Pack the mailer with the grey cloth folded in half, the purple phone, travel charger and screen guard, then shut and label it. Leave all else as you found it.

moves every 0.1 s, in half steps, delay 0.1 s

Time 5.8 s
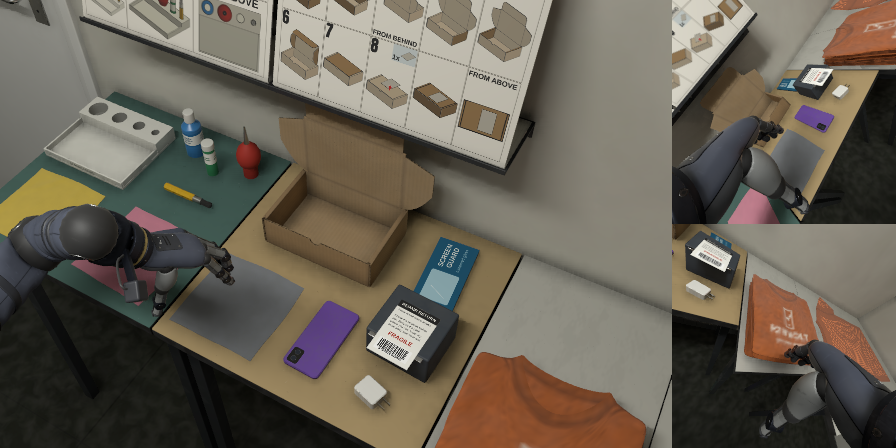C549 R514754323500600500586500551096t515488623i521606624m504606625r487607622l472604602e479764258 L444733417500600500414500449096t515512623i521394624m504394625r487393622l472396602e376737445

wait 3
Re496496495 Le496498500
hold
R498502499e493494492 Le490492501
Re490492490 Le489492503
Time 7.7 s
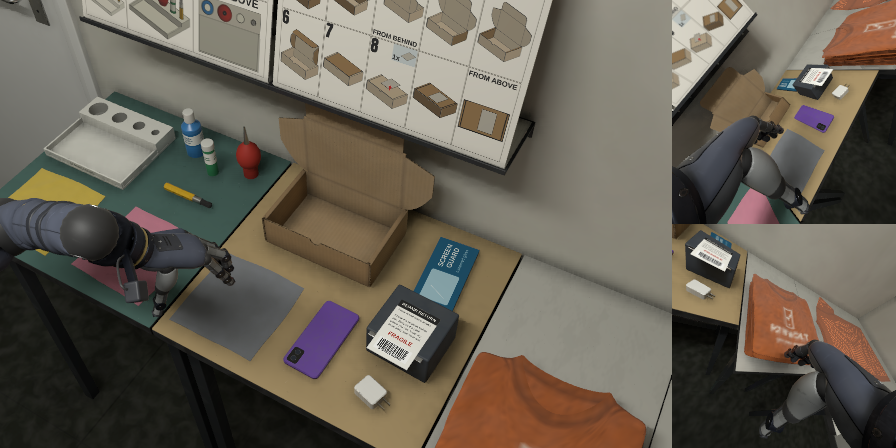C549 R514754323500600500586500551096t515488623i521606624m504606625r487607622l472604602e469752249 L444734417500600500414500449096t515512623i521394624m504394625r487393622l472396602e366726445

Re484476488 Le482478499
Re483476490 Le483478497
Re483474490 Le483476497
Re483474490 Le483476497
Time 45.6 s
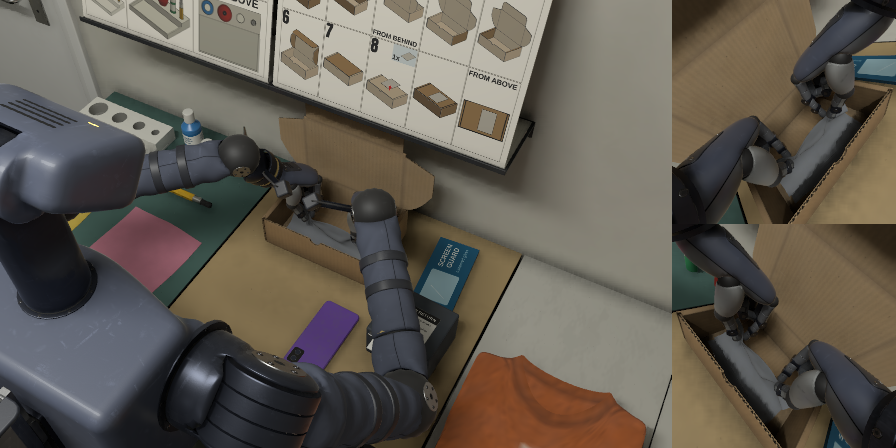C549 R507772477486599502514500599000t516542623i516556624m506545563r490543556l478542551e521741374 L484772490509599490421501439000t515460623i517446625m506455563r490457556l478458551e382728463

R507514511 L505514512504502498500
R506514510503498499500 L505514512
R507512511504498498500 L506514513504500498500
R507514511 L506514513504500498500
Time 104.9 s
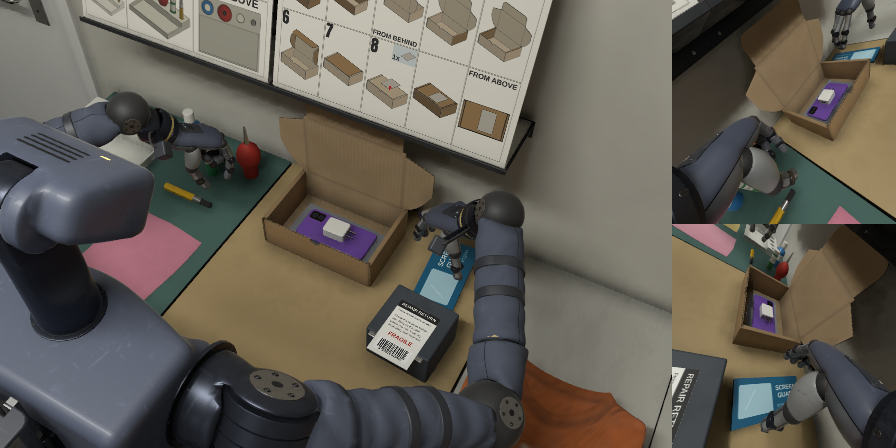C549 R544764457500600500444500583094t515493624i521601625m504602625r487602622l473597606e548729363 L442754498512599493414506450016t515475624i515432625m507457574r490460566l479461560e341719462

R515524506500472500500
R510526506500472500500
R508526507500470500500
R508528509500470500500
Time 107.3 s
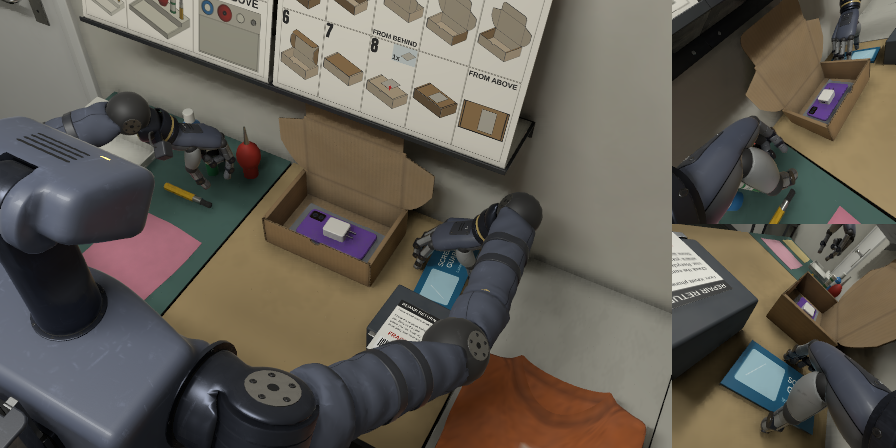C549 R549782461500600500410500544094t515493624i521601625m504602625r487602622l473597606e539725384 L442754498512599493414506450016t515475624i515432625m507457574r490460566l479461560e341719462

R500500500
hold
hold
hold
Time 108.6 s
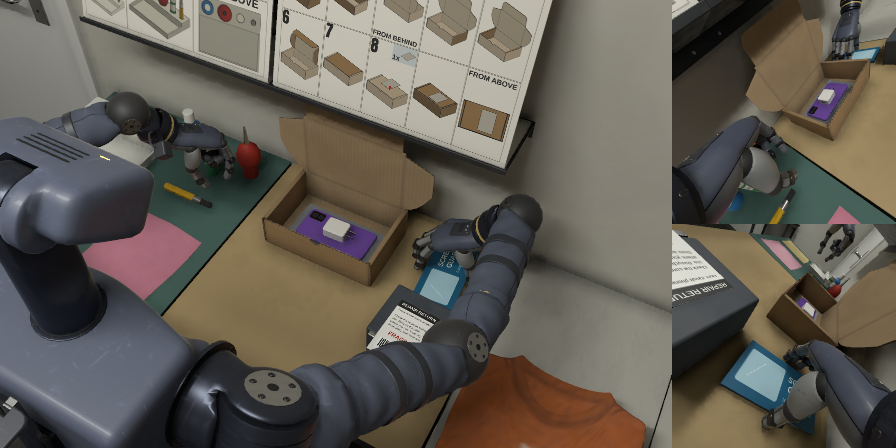C549 R549782461500600501410500544087t515498626i521598626m504601625r487599622l472598606e539725384 L442754498512599493414506450016t515475624i515432625m507457574r490460566l479461560e341719462

hold
Ri500494500m500496500r500496500l501497501
Rt500510500
hold
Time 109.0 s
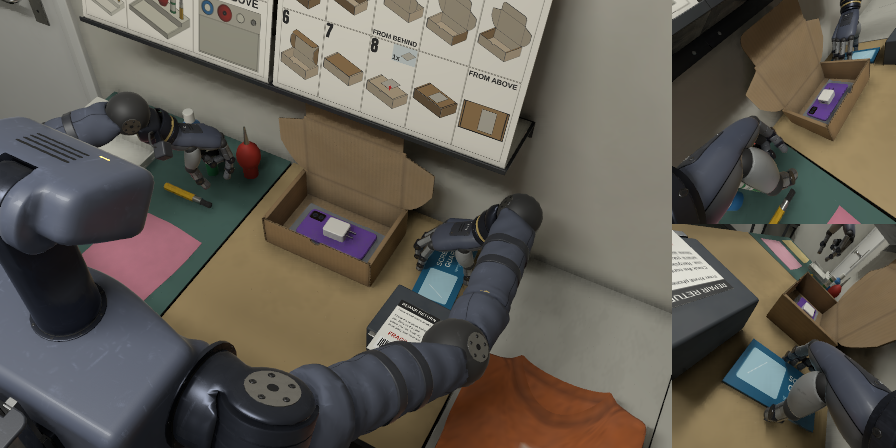C549 R549782461500600501410500544076t515504626i521595626m504597626r487596622l472596606e539725384 L442754498512599493414507450016t515475624i515432625m507457574r490460566l479461560e341719462

Rt500511500i500493501r500498500l500499501
R500502500t500512500m500497500
Ri500492501
Rr500498500
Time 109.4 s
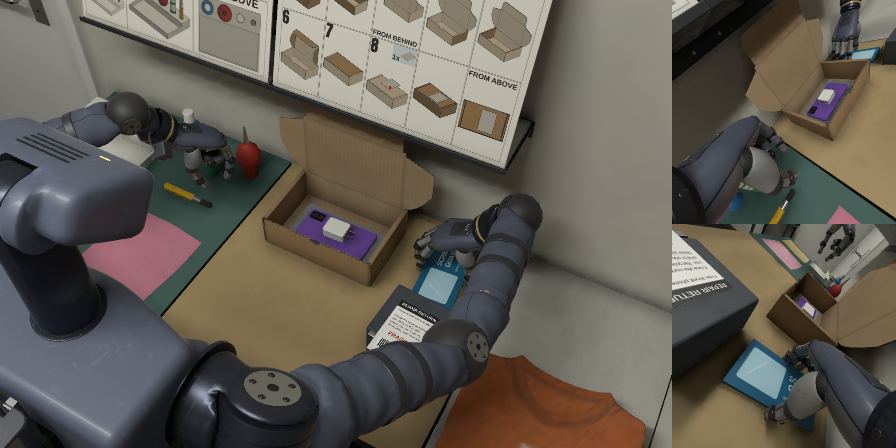C549 R549782461500600500410500544076t515505626i521595626m504596625r487595622l472595607e539725384 L442754498512599493414506450016t515475624i515432625m507457574r490460566l479461560e341719462

Rl500499500
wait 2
R500498500
hold
R501494498
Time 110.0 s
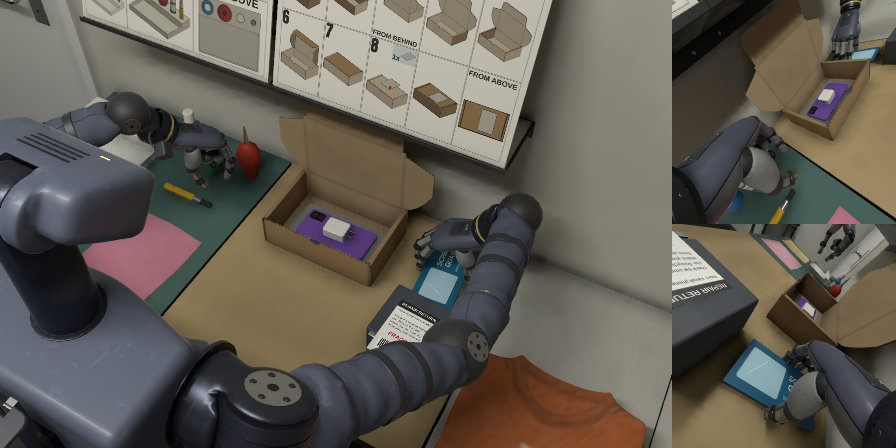C549 R549782461500600500410500544075t515505626i521594626m504595625r487595622l472594607e539725384 L442754498512599493414506450016t515475624i515432625m507457574r490460566l479461560e341719462

R499488497
R499486497
R501488498
R500490500
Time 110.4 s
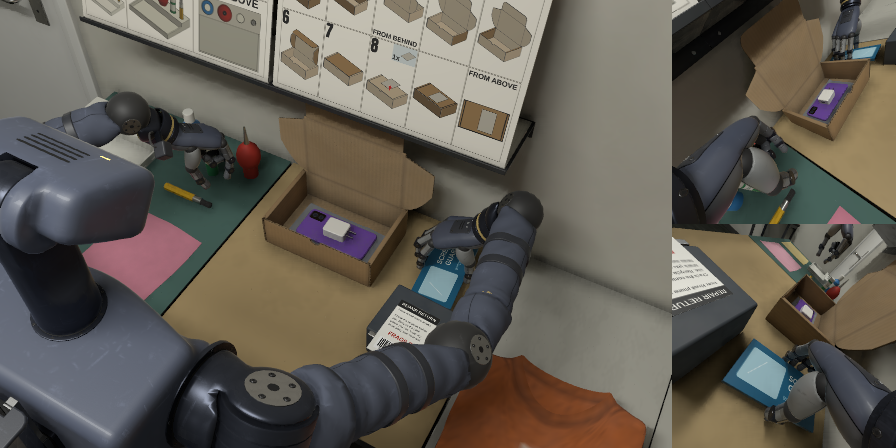C549 R549780461500600500410500544075t515505626i521594626m504595625r487595622l472594607e540725383 L442754498512599493414506450016t515475624i515432625m507457574r490460566l479461560e341719462

R500492500499500502500
hold
hold
hold
R500496500498506499500
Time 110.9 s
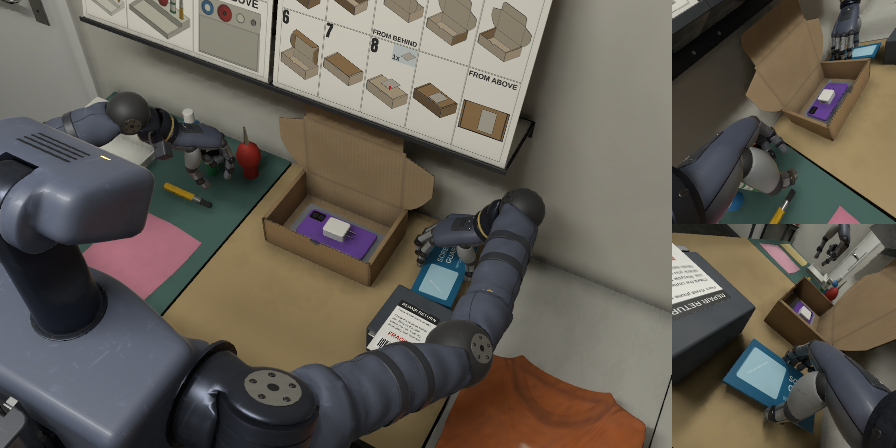C549 R549778461499600500410499544075t515505626i521594626m504595625r487595622l472594607e540725383 L442754498512599493414506450016t515475624i515432625m507457574r490460566l479461560e341719462

R501494498498514499500
R501490498501520498500
R501488498503526499500
R502488497500528500500
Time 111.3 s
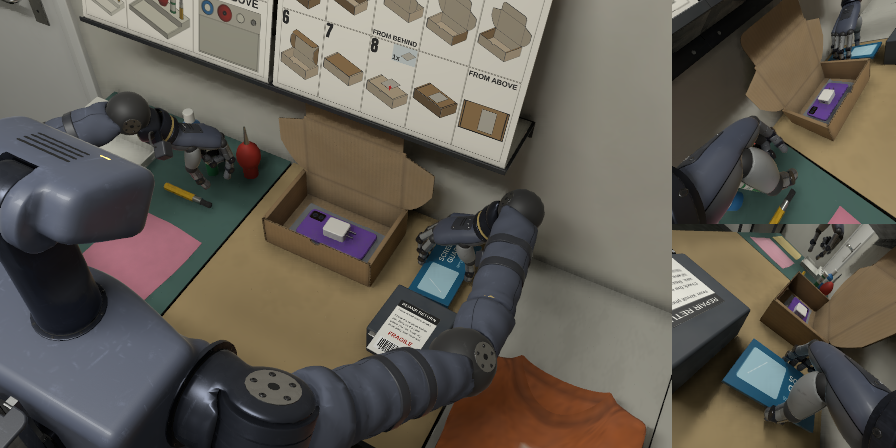C549 R549777461500600500414500552075t515505626i521594626m504595625r487595622l472594607e541726380 L442754498512599493414506450016t515475624i515432625m507457574r490460566l479461560e341719462

R501488498500528500500
R500486500500528500500
R499486497500528500500
R498486499500528500500
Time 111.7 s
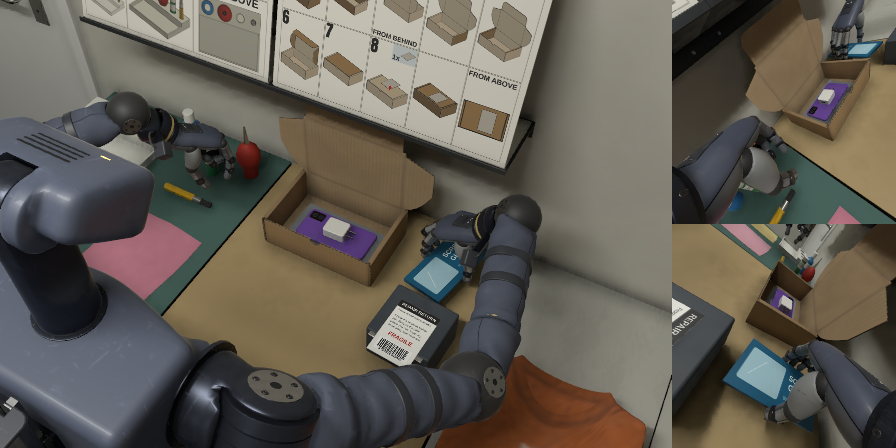C549 R549774460500600499428501569075t515505626i521594626m504595625r487595622l472594607e544729372 L442754498512599493414506450016t515475624i515432625m507457574r490460566l479461560e341719462

R501488498500528500500
R500488500502528501500
R498488499500528500500
R500486500500528500500
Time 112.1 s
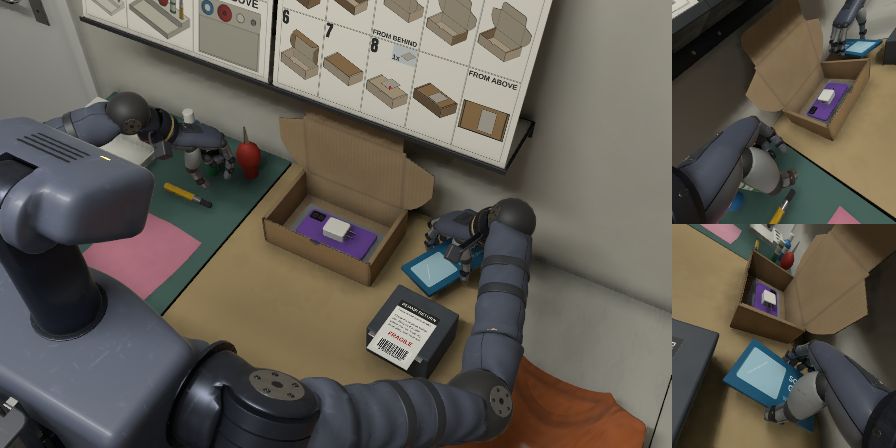C549 R549772460500600500445500583075t515505626i521594626m504595625r487595622l472594607e545731366 L442754498512599493414506450016t515475624i515432625m507457574r490460566l479461560e341719462

R500484500500528500500
R501484498500528500500
R498482499501526498500
R497478498501526498500e510494483
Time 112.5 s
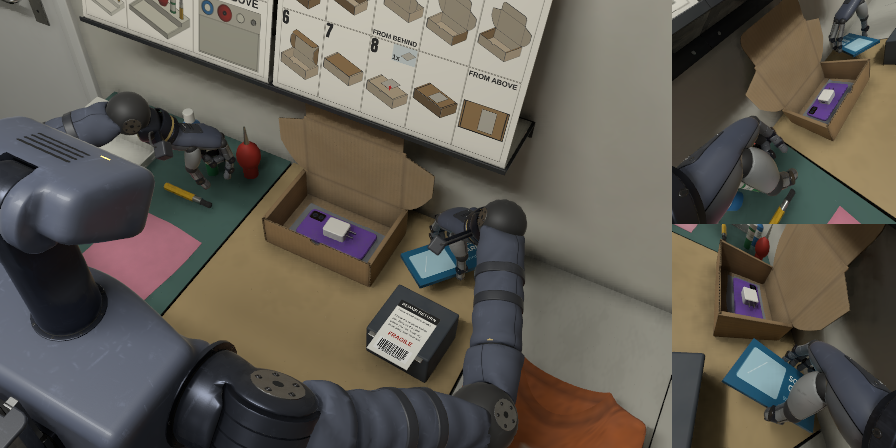C549 R549768460500600500464500593075t515505626i521594626m504595625r487595622l472594607e546732362 L442754498512599493414506450016t515475624i515432625m507457574r490460566l479461560e341719462

R492472498500528500500
R490468497500528500500
R486472496500528500500
R480478498500528500500t501512500i499492501r501498500
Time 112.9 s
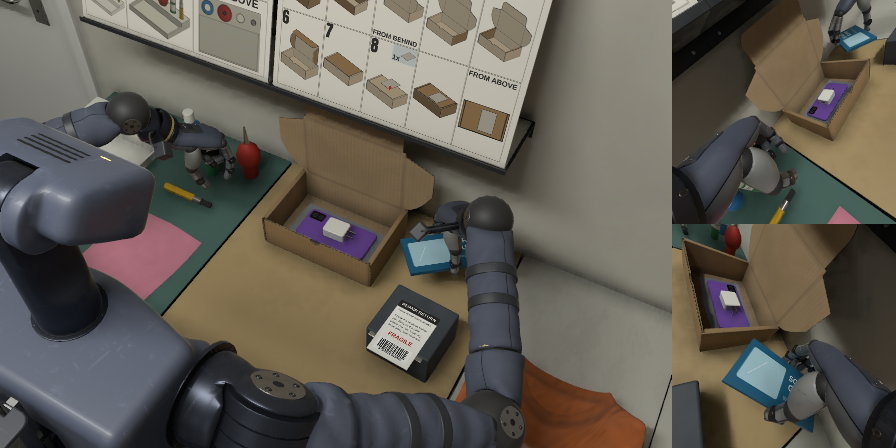C549 R548762460501600500485500599075t515505626i521594626m504595625r487595622l472594607e548731359 L442754498512599493414506450016t515475624i515432625m507457574r490460566l479461560e341720462

R473484498500528500500
R455488502500526500500
R438490508500526500500
R428492516500526500500
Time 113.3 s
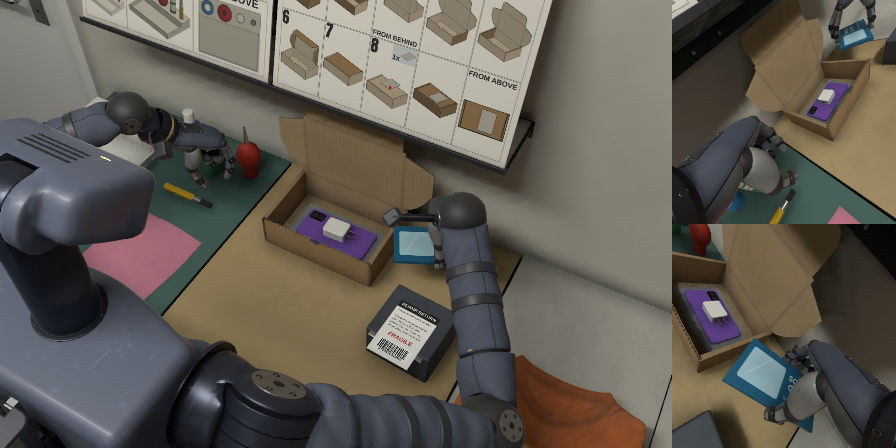C549 R541759460501600500506500600075t515505626i520595626m504596625r488594621l472594607e547732359 L442754498512599493414506450016t515475624i515432625m507457574r490460566l479461560e341720462

R425496522500526500500
R430498529500522500500
R437498533500520500500
R438500536498518499500
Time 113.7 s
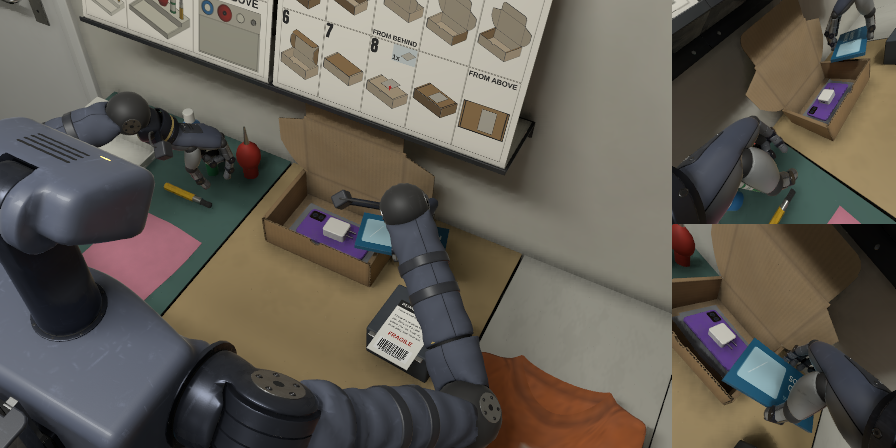C549 R525758464501600500525500597075t515505626i520595626m504596625r488594621l472594607e541736368 L442754498512599493414506450016t515475624i515432625m507457574r490460566l479461560e341720462

R437502537500516500500
R439502538500514500500t499512500i500491501m501497500r499498500l500499501
R441504538500514500500
R445504535500516500500
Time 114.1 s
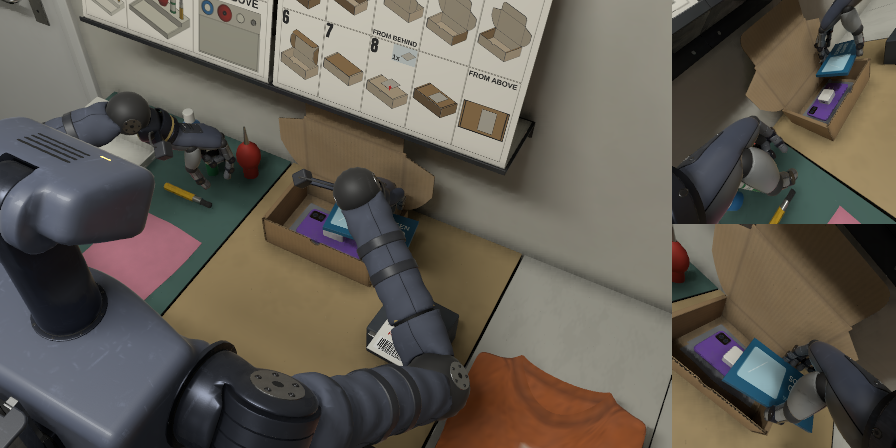C549 R512758473501600500538500593075t515505626i520595626m504595625r488594621l472594607e532738380 L442754498512599493414506450016t515475624i515432625m507457574r490460566l479461560e341720462

R449506533500516500500
R456508532500512500500
R466512531500508500500
R477520528e478496522
